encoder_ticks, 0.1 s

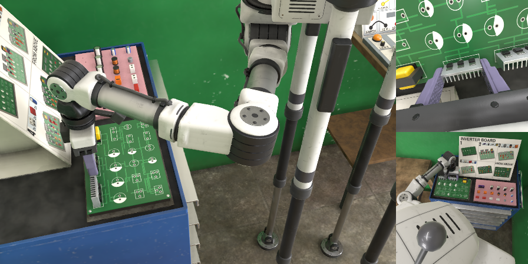R joints -90 93 83 108 -95 -96 -37, 627 277 1004, 0 0 -100, -32 95 0, 59. Torso joints 690. Base. Camera 308 914 1732, 8 -71 -70, -100 -10 -2
1029,3101,2996,3278,973,959,1621,59,690,0,0,2048

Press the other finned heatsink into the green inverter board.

1029,3097,3000,3278,977,962,1622,49,690,0,0,2048
